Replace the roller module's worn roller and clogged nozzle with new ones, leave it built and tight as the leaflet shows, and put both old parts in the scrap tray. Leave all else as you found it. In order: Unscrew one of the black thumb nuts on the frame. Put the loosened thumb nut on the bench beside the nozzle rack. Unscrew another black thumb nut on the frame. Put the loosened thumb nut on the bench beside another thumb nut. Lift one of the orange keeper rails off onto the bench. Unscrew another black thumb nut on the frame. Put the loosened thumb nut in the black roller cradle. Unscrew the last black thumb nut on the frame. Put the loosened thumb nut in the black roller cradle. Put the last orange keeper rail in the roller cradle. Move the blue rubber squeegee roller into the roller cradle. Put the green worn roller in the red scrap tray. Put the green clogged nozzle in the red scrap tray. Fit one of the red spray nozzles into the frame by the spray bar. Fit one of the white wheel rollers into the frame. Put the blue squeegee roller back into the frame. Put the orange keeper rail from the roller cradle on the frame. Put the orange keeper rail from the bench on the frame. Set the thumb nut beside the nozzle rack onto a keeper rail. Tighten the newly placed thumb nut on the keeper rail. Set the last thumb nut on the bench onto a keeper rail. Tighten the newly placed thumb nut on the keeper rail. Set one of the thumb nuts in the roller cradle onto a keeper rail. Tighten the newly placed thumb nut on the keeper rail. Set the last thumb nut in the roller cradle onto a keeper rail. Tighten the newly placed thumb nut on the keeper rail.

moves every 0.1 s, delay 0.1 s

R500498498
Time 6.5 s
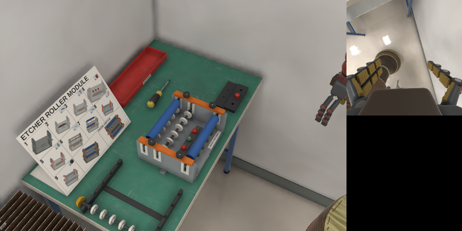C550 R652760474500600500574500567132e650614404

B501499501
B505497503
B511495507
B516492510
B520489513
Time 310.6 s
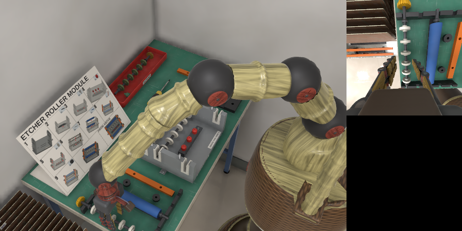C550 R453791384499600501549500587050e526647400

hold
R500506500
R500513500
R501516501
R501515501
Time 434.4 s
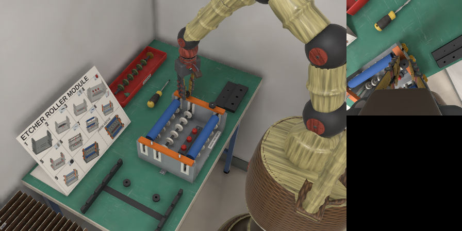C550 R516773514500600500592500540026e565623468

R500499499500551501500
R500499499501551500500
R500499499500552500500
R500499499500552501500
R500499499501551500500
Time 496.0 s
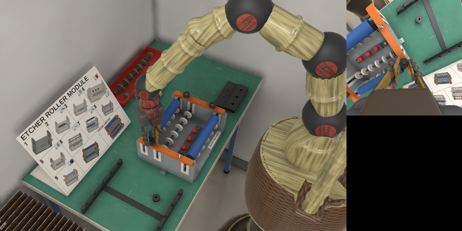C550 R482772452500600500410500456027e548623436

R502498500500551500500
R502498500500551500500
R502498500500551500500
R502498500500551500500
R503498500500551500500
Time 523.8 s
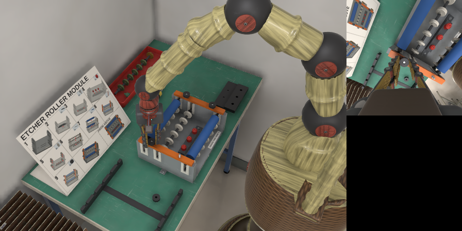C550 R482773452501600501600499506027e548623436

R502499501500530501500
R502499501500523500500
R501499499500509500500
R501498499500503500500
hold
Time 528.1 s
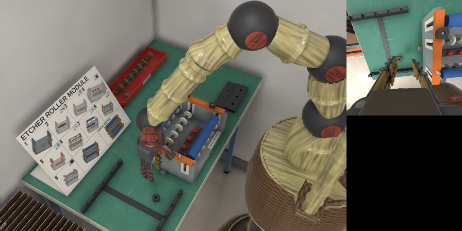C550 R485775421500600501557499582044e548623420

R504511487499483501500
R503511488500483500500
R502512492500483500500
R502513496500483500500
R502514498499483500500
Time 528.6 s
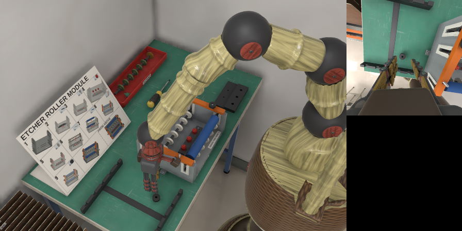C550 R486783413500600501525499597044e544627416

R502513498499483501500
R502513498500483501500
R502513498500483500500
R502514498500483500500
R503514499500483500500
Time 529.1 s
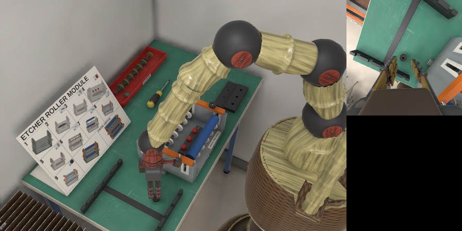C550 R486791412500600500493500600044e540632416

R503514499500484501500
R501513500500485501500
R502514501500485500500
R501514501500486500500
R501513500500492500500
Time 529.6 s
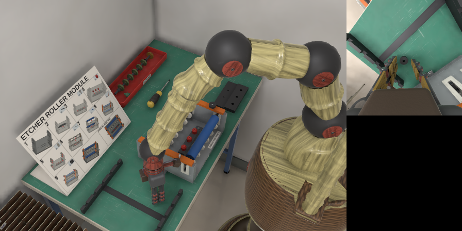C550 R486800412500600500463500593044e535638415

R502511500
R502505500
hold
hold
hold
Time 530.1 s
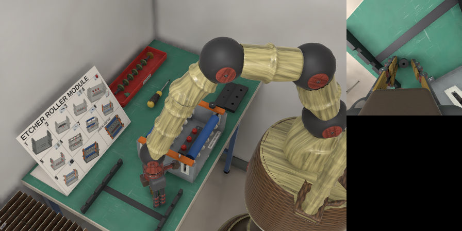C550 R486805411500600500456500590044e533642415

R501499501500500501474
hold
hold
R501498500
hold
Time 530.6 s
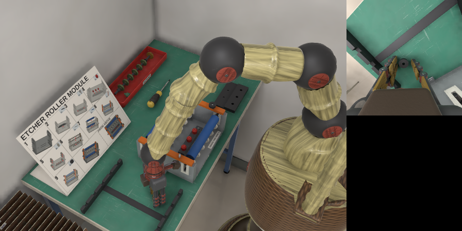C550 R486805412499600500456499590044e533642415

hold
hold
hold
hold
hold
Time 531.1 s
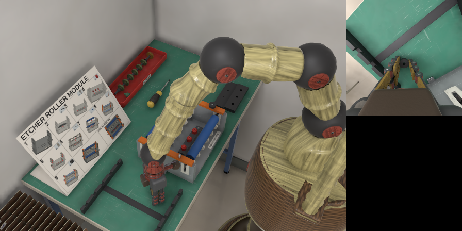C550 R486805412499600500456499590027e533642415

hold
hold
R501486500500495500500
R501474500500490500500
R502472501500485500500
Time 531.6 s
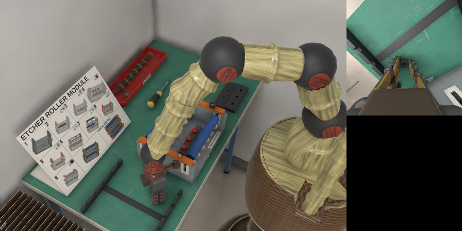C550 R486804412499600500454499589027e534641415

R504477503500482499500
R503479503500482499500
R503479503500482500500
R504479503500481500500
R504478503500481500500
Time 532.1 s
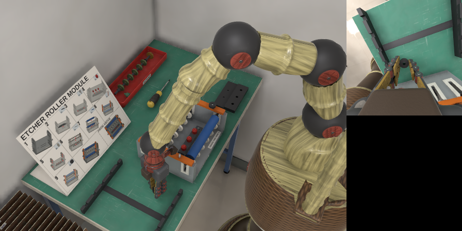C550 R487792412499600500431500572027e541632416

R504478503500482500500
R504478503500482500500
R503479503500481500500
R503479503500481499500
R504479503500482499500
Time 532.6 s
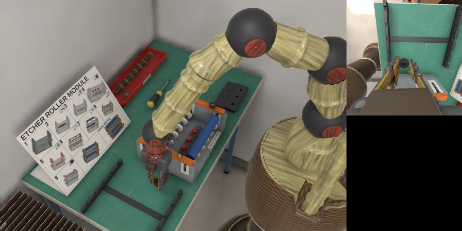C550 R488780414499600499408499540027e548624417

R503479503500482500500
R506483505500482500500
R508485508500483500500
R509487510500483500500
R509487510500483500500
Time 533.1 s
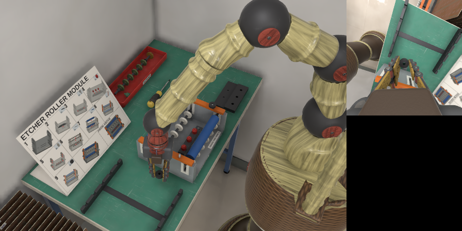C550 R491771416500600499400500507027e554618419

R510487510500484500500
R509486510501484500500
R509487509501483500500
R509487509500483500500
R509487510500484500500
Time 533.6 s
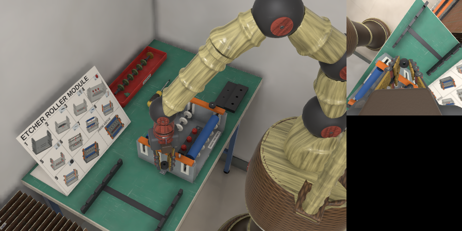C550 R495765422499600500403499475027e561613421

R509487510500484499500
R509487510500483499500
R509488510500483500500
R511491511500483500500
R512494512500483500500
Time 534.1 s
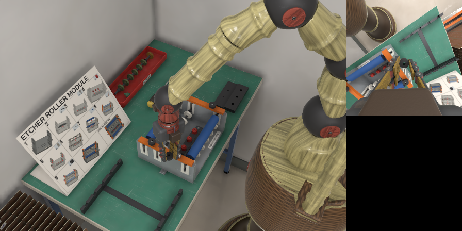C550 R499758427500600499416500446027e567609423

R512496512501483500500
R512497512501483500500
R512497513500483500500
R512496513500483500500
R512496513500483500500
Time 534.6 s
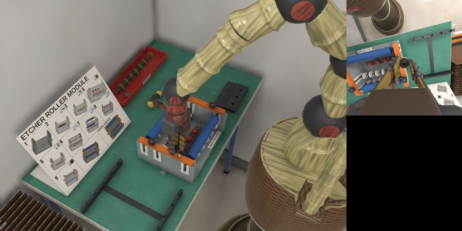C550 R504757433500600499438500422027e572607426

R511496512501484500500
R507497508501490500500
hold
hold
hold
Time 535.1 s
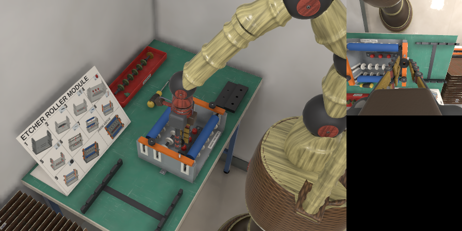C550 R508756438500600500457500410027e575606427

R502508500
R502518500
R501523500
R499522500
R500516500
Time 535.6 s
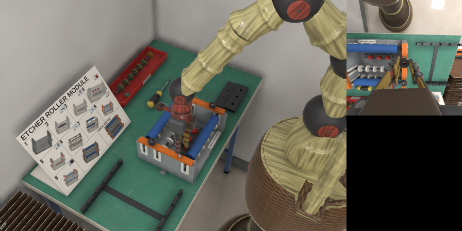C550 R508762438501600500456500410027e570609428

R502510500
R503504500
R503502500
hold
R501500501
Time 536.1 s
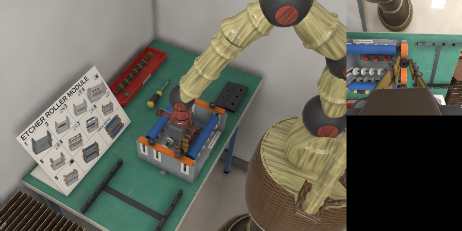C550 R508769438500600500456500410027e566612428

hold
hold
R502499500
R502500500
R502501500
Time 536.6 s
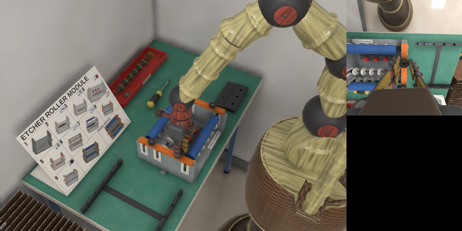C550 R508769438500600500456500410027e565613428

R501501501
R501501501
R501501501
hold
hold
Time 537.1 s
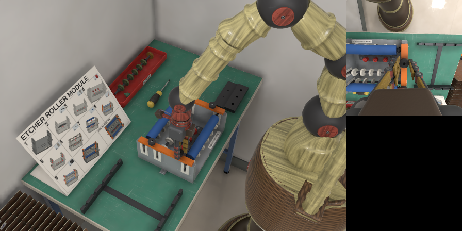C550 R508771438500600500456500410027e564613429

hold
R501500500
R501502500
R502503500
R502502500
hold
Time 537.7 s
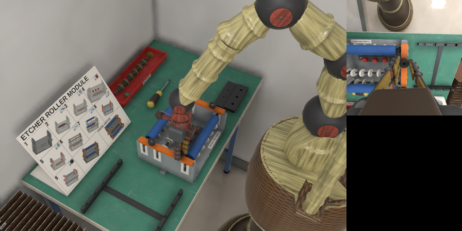C550 R508772438500600500456500410027e563614429

R502500500
hold
hold
R502500500500521500500
R502500500499542500500
R502500500499550500500
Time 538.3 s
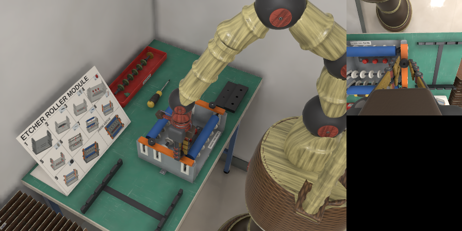C550 R508773438500600500446500416027e563614429

R502500500500551500500
R503500500500552500500
R503500500500552500500
R503500500500552500500
R503500499499551500500
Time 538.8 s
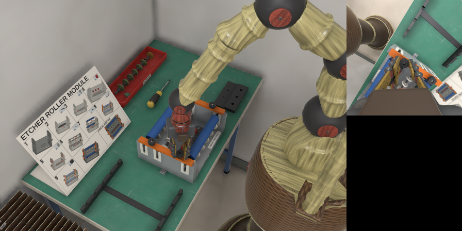C550 R508773438500600500400500495027e563614429

R503500499499551500500
R503499499500552500500
R503500499500552500500
R503500499500551500500
R503500498500551500500
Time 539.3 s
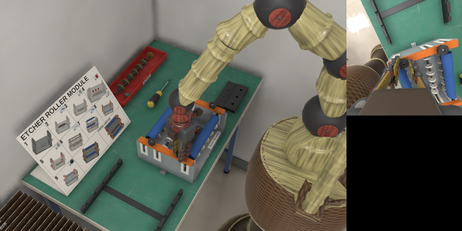C550 R508773438499600500432500573027e563614429

R503499498499552500500
R503499498499552501500
R502499498500551500500
R502499498499551500500
R502499498499552500500
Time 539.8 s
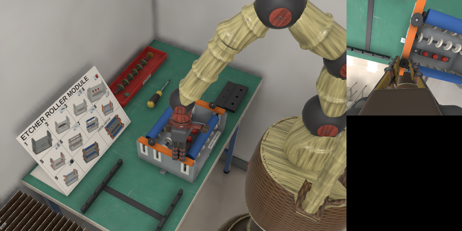C550 R509773438499600501529499596027e563614429

R502499498499552500500
R501499498499551500500
R501499498499551500500
R501499499499552500500
R501499499500552501500
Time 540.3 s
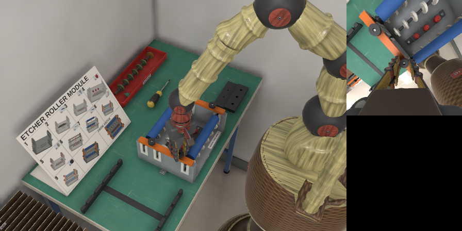C550 R509773438500600501595500531027e562614429

R501499499500551501500
R501499499499551501500
R501499499499552500500
R501499500499552500500
R501499500500551501500
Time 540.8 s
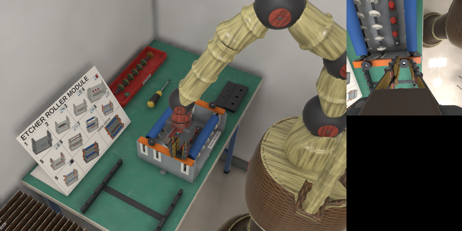C550 R508773437501600501580500440026e562615429

R501499500500551501500
R501498500499548500500
R502498500499530500500
R502498500500511500500
hold
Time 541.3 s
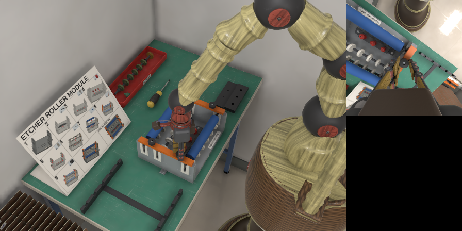C550 R508773438501600500509500400026e562614429

hold
R502495500
R502493500
hold
hold
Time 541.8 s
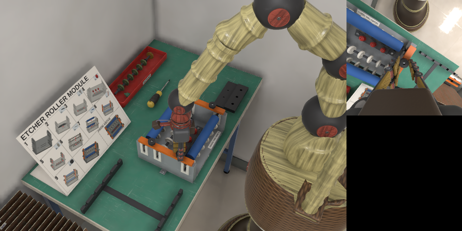C550 R508773438501600500507500400026e563614429

R502495500500500501515
R502496500
R502497500
hold
hold
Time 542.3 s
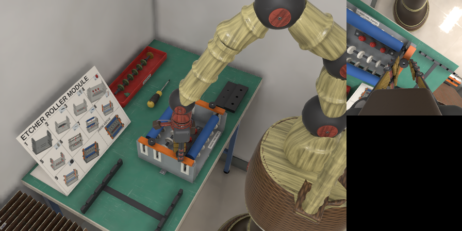C550 R508773437500600500507500400033e563614429

R501497501500496500500
R501498501500478499500
R501498500500459500500
R501499500500451500500
R502498500500450500500
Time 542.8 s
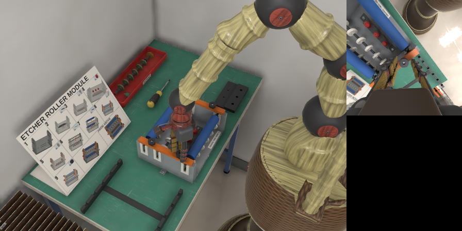C550 R508772437500600500547500412042e563614429

R502498501500449500500
R502498501500449500500
R502499501500450500500
R501499500500450500500
R501499500500449500500
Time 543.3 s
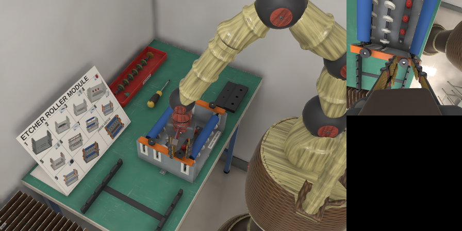C550 R509772437500600501599500487042e563614429

R501498500500449500500
R502498500500449500500
R502498501500449500500
R502499501500450500500
R502499501500450500500
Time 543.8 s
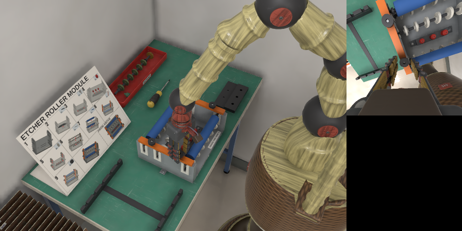C550 R509772438499600501567500574042e563614429

R501499500500449500500
R501498500500449500500
R502498500500449500500
R502498500500449500500
R502498500500450500500
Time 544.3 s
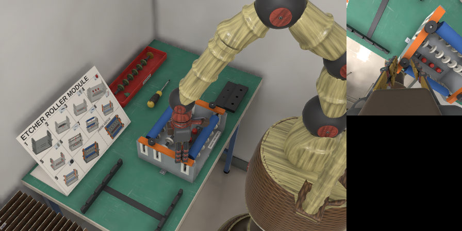C550 R509772438499600500478500597042e563614429

R501498501500450500500
R501499501500449500500
R501499501500449501500
R501499500500449501500
R502498500500449500500
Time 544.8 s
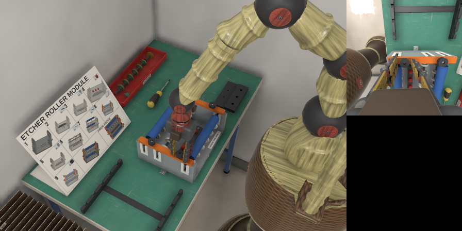C550 R508772438499600499407500538042e563614429

R502498500500450500500
R501498501500450500500
R501498501500449500500
R501498500500449501500
R501498500500450501500
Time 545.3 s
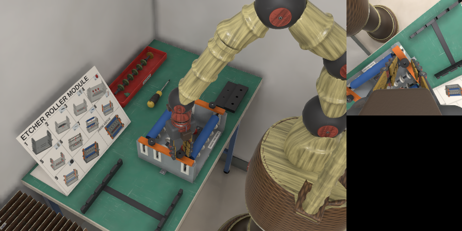C550 R508772438501600499416500446042e563614429

R502498500500453500500
R502499500500470500500
hold
hold
R501498501500500500476
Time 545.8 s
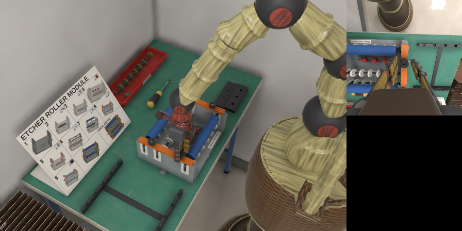C550 R508772438501600500457500410042e563614429

hold
hold
hold
hold
hold
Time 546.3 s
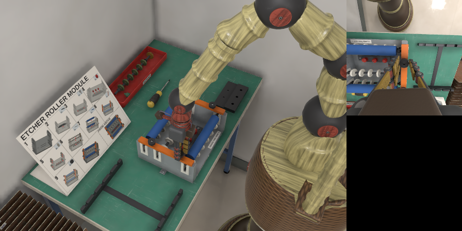C550 R508772438501600500457500410028e563614429

hold
hold
hold
hold
R502498501500522500500
